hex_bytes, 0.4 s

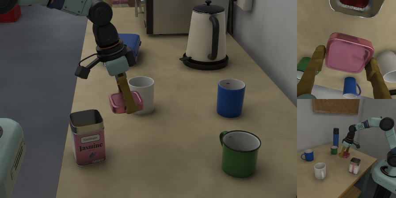R -54 425 827, 25 97 7, -26 0 97, 80. Camera 570, 0 46 89, 100 0 0

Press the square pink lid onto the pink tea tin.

BAD78C6DE7BB7FF6F952D
